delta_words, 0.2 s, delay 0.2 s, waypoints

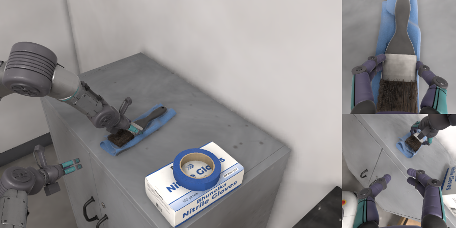R -236 600 549, 38 50 78, 84 -53 -7, 23, tips 0 -18 96, 8 17 96, -8 17 97. L -106 629 732, 39 75 54, 76 7 -65, 44, tips 0 29 96, 8 -24 97, -8 -27 97. Camera 662, 1 62 78, 100 -1 0

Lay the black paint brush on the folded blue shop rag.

R left 1 open 1t500500500i500501500m500501500 L left 1 down 9 ccw 1 close 15t500478495i500517496m500518496
